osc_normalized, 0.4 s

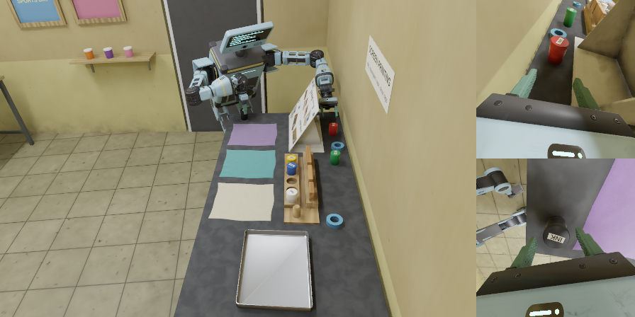R 384 -115 69, 0 0 -100, 99 -11 0, 76. L 738 303 61, 80 -41 -44, -46 -89 0, 72. Base. Camera 2244 -891 1112, -76 29 -58, 41 91 -9

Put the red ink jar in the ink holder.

[-0.002, 0.000, -0.080, 0.000, 0.000, 0.000, -0.38, 0.200, -0.097, -0.019, -0.001, 0.001, 0.012, -0.34, 0.000, 0.000, 0.000]
